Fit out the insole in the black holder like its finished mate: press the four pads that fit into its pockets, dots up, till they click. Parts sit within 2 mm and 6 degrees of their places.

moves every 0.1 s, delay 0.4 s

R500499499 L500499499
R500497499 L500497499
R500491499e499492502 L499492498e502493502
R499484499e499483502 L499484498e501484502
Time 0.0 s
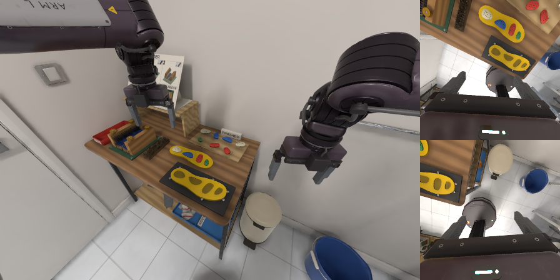C538 R556583309500600500599500489110e607510255 L453566351500600500599500489110e422499282 E506538

R499477498e499478502 L500477498e503480502
R500474498e498478501 L500474498e505479502
R500476499e498479502 L500476499e505480502
R500478499e498480502 L500478499e504481503
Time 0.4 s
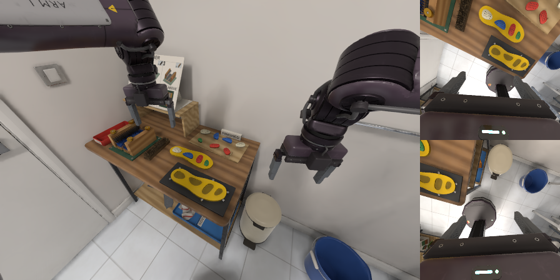C538 R556582309500600500599500489110e607511254 L453565351500600500599500489110e422500282 E506538

R500481499e499481502 L500481499e502482503
R499481499e499481502 L500482499e502482503
R499481499e499480502 L499481499e502482503
R499481499e499480502 L499481498e502481502
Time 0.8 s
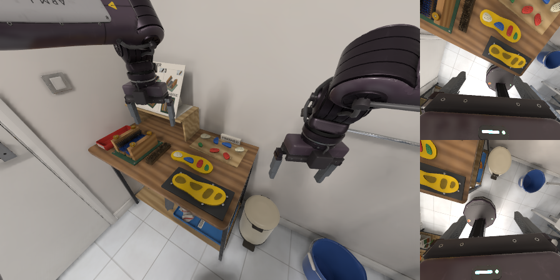C538 R556581309500600500599500489110e607511254 L453564351500600500599500489110e423499282 E506538

R500485499e500482503 L500485498e499482503
R500492498e500489503 L500492498e499490504
hold
hold
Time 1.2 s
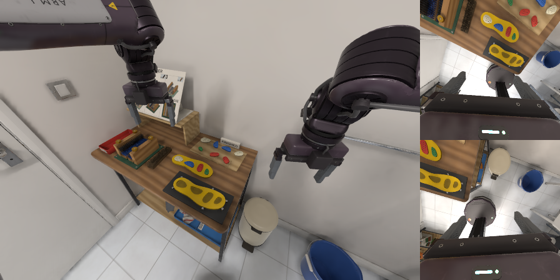C538 R556581309500600500599500489110e607511254 L453564351500600500599500489110e423499282 E506538

hold
hold
hold
B502502500
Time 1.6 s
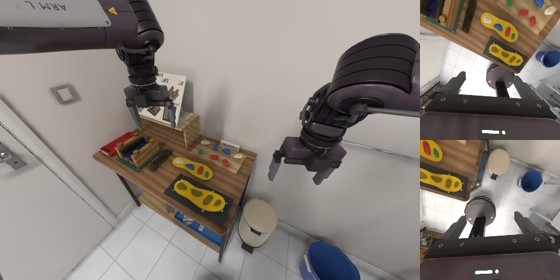C538 R556583309500600500599500489110e607510255 L454566351500600500599500489110e422499282 E506538

B505508501
B510515501
B515522501
L495501502 B519529502
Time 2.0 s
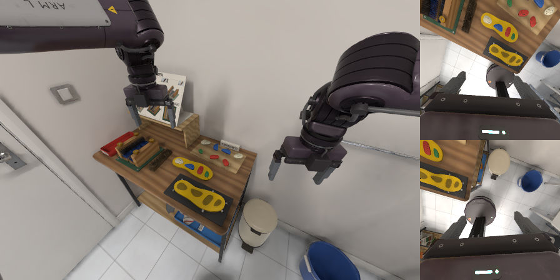C538 R556583309500600500599500489110e607510254 L453566351500600500599500489110e422499282 E506538

B523535503
B527540503
B530545503
B532549503
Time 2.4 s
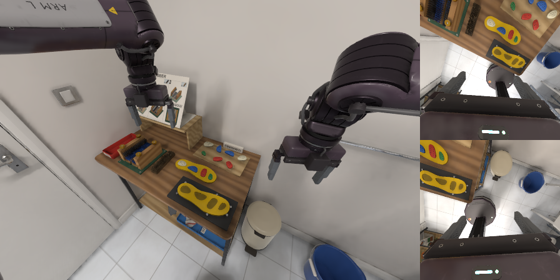C538 R556583310500600500599500489110e607510254 L453566352500600500599500489110e422499282 E506538

B534552504
B536554504
B538556504
B538557504
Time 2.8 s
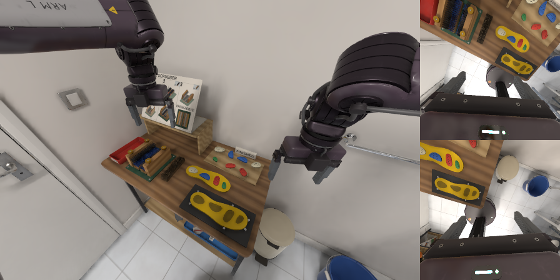C538 R556583309500600500599500489110e609510253 L453566352500600500599500489110e424499281 E506538

B537556504
B537555504
R500499498 B536553504
B534551504
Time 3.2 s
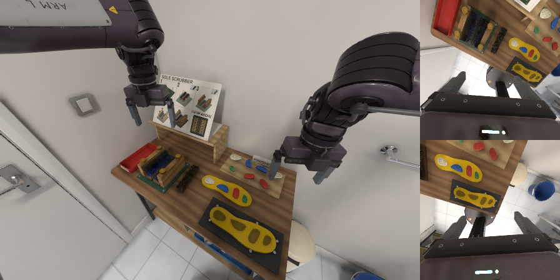C538 R556583309500600500599500489110e610510252 L453566352500600500599500489110e425499280 E506538

B531547503
B528542503
B524536503
B520530502
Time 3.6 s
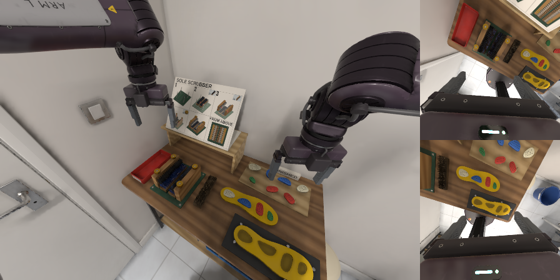C538 R556583309500600500599500489110e610510252 L454566351500600500599500489110e425499280 E506538

B516525501
B512518501
B508511501
hold
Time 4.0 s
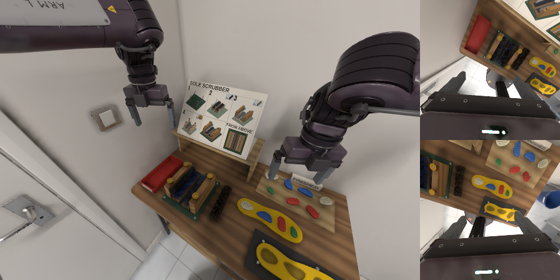C538 R557583309500600500599500489110e610510252 L454566351500600500599500489110e424499280 E506538

hold
hold
hold
hold
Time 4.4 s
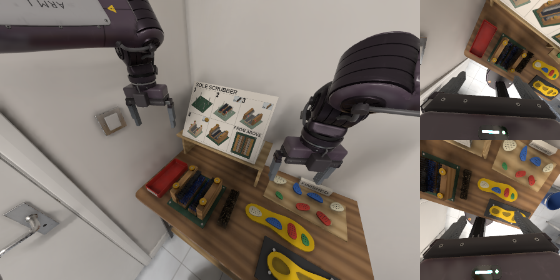C538 R557583309500600500599500489110e608510253 L454566351500600500599500489110e423499281 E506538

hold
hold
hold
hold
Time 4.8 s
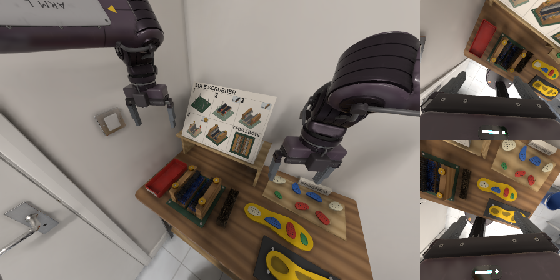C538 R556583309500600500599500489110e607510255 L453565351500600500599500489110e421499283 E506538

E498501
E483505
E455513
E422523
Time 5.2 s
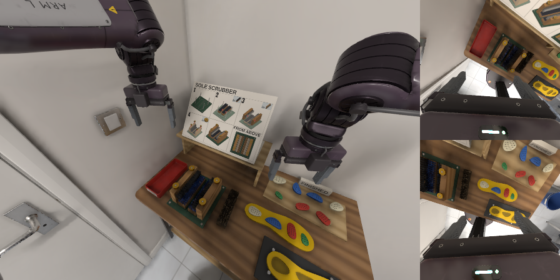C538 R556583309500600500599500489110e607510254 L453566351500600500599500489110e422499282 E506538

E392531
E373537
E368538
E377536
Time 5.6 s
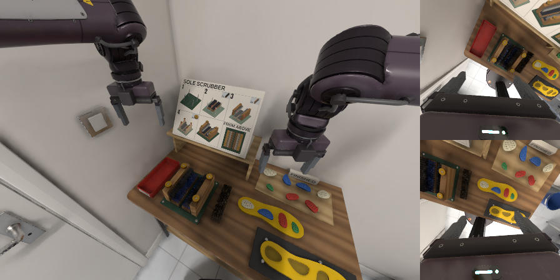C540 R547582315500600500600500500110e604509267 L440565346500600500600500500110e417498274 E500540

E400529
E433520
hold
hold
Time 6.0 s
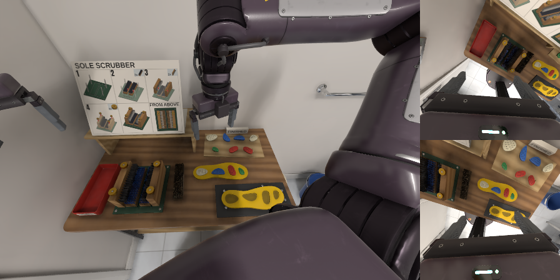C549 R495579330500600500585500552110e569506318 L388562300500600500585500552110e406495226 E468549

hold
L501500499
hold
hold
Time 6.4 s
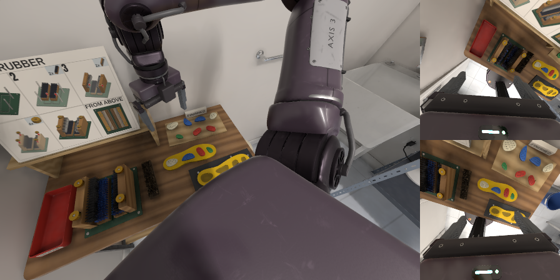C554 R467577326500600500567500574110e541505335 L373560267500600500567500574110e411493201 E452554

R501500500
R501503502500499500500
R501507506500498500460e499498499
R502514513500497500460e501496496
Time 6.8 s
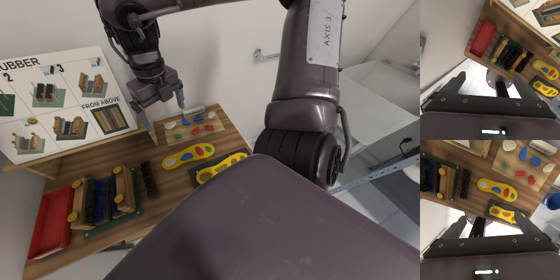C554 R466577325500600500566500575110e540505336 L373560266500600500566500575110e411493200 E451554

R502522520500496500460e500500500
R502528525500494500500e498508507
R502531528501493501460e496512510
R500532528501493501460e494516512
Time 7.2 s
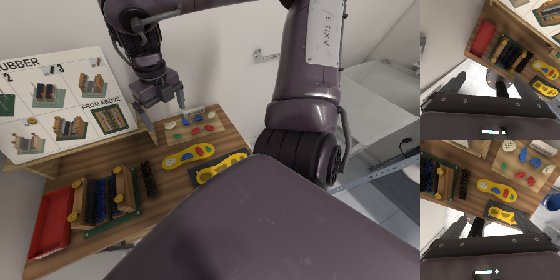C554 R466580328500600500564500576110e540505336 L373560266500600500566500575110e411493200 E451554

R497532527500494500469
R495534526500494500500
R492535524501493501500
R491536523501493501500e482523512
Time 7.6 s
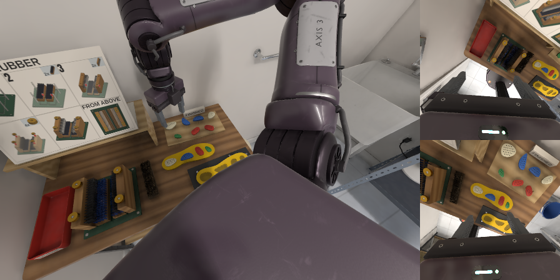C554 R467593340500600500557500582071e541507338 L372561266500600500566500575110e411493200 E451554

R490536523501493500500e481528514
R490536522501493500500e481529512
R489536520501493501500e482529510
R489536517500493501500e481529508
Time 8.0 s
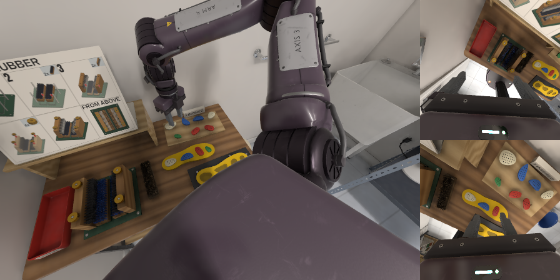C554 R464609351500600500548500588046e536514342 L373560266500600500566500575110e411493200 E451554

R489536515500494501500e480531507
R489538513501494501500e480530505
R490540511501493500500e481530503
R492537508501494500500
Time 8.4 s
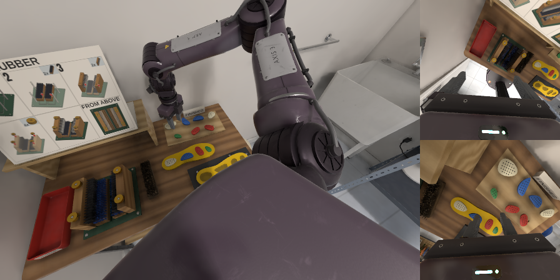C554 R459626361500600500539500592046e528527347 L373560265500600500566500575110e411493200 E451554

R494533506500495501500
R497522502500496501500
R501512499
R501504499
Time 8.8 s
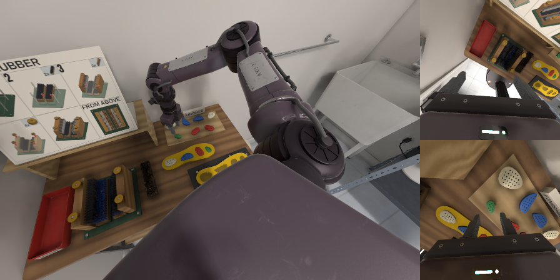C554 R455644367501600500529500596046e521540350 L373561265500600500566500575110e411493199 E451554

R501501499
hold
hold
hold
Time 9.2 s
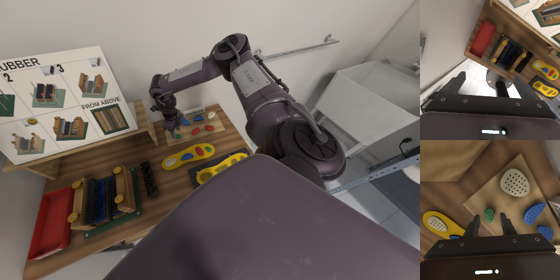C554 R454653369500600500525500597046e517546350 L373561265500600500566500575110e411493199 E451554

hold
R501498498
R501497498
hold
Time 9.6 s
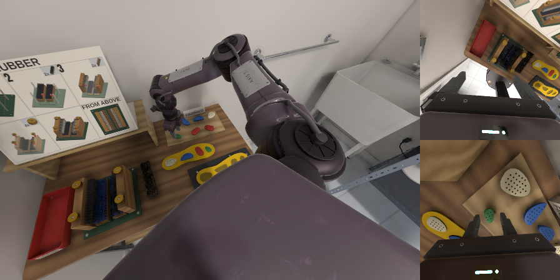C554 R454653369500600500525500597046e516547350 L373561265500600500566500575110e411493199 E451554

R501499499
hold
hold
R501500499500499500500
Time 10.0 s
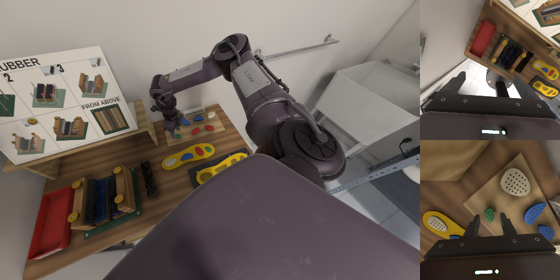C554 R454653368500600500525500597046e517546350 L373561265500600500566500575110e411493199 E451554

R501502498
R501505497
R500507497
R500508498
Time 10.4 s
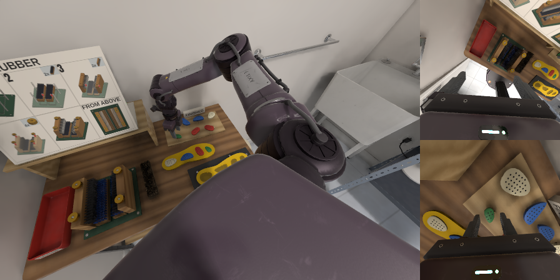C554 R454653368500600500525500597046e517546350 L373561265500600500566500575110e411493199 E451554

R501508498
R501506498
R500503498
hold
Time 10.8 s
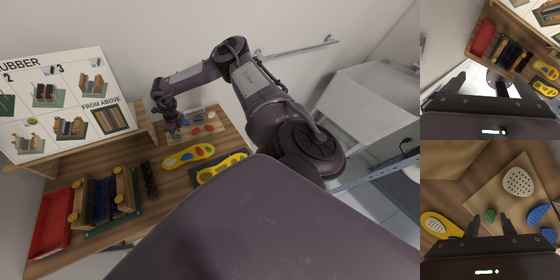C554 R454655368500600500524500597046e516548350 L373561265500600500566500575110e411493199 E451554

hold
R501499499501500500495
hold
R501499499500500500495
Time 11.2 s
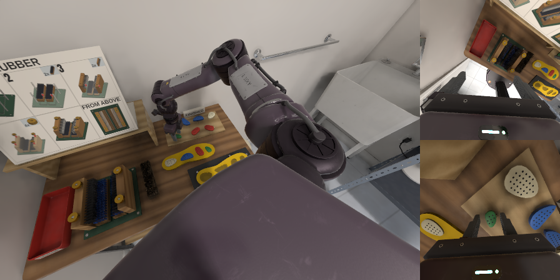C554 R454658367500600500524500597046e515549349 L373561265500600500566500575110e411493199 E451554

hold
hold
R500499499500500500495
hold
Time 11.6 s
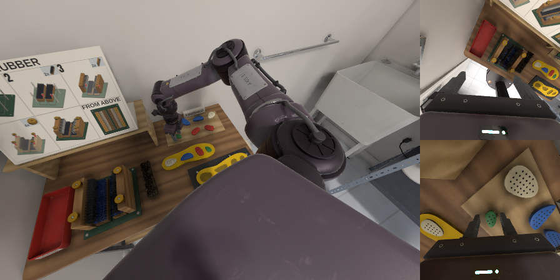C554 R454658368500600501524499597046e516549350 L373561265500600500566500575110e411493199 E451554

hold
hold
R501499499500500500495
hold
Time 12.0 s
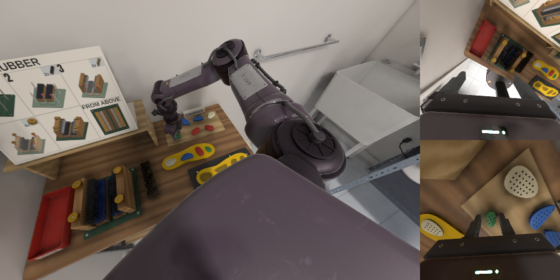C554 R454658368500600500524500597041e515549349 L373561265500600500566500575110e411493199 E451554

R501499499500500500495
hold
R501499499500500500495
hold
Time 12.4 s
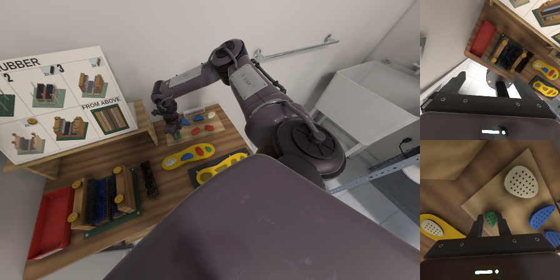C554 R454658368500600500524500597030e515549349 L373561265500600500566500575110e411493199 E451554

R501499499500500501495
R500499499500500501504
hold
hold
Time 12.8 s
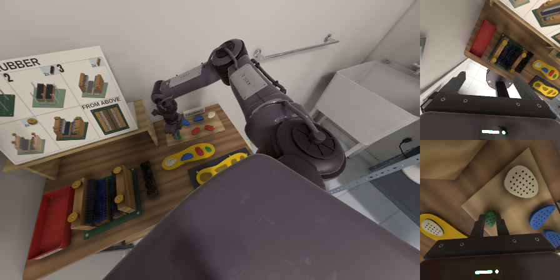C554 R454658368500600500524500597025e515549349 L373561265500600500566500575110e411493199 E451554

hold
R502496498
R503491496
R508483495501502500500
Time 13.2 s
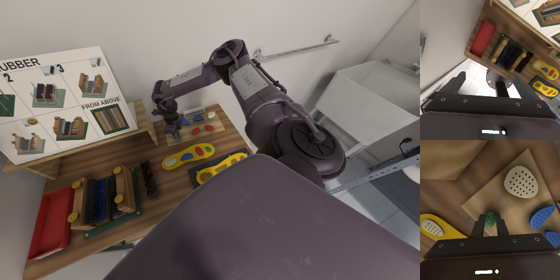C554 R454658368499600500524500597024e516549350 L373561265500600500566500575110e411493199 E451554

R515477494500504500500e515486502
R524477490500509500500
R531480488500513499500
R534485486500515499500
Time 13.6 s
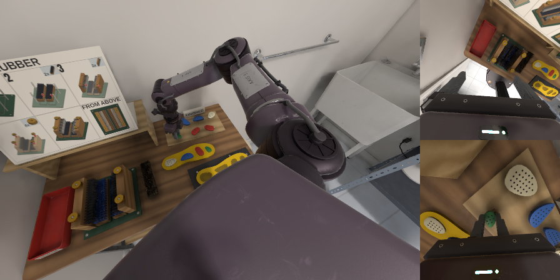C554 R455655367499600500524500597024e517548350 L373561265500600500566500575110e411493199 E451554

R534490485499516500500
R534491485499516500500
R534492485500515500500
R535493486500515500500e533501494
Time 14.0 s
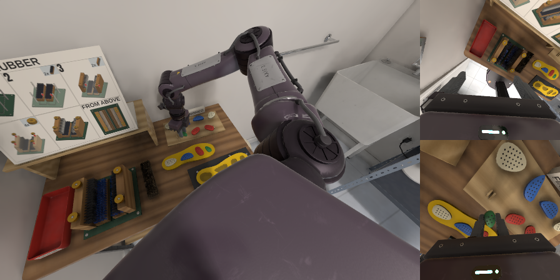C554 R466646363500600501539499592024e529543351 L373560265500600500566500575110e411493200 E451554

R535496487500515499500
R535498487500515499500
R536498486500515500500
R536498485500515500500
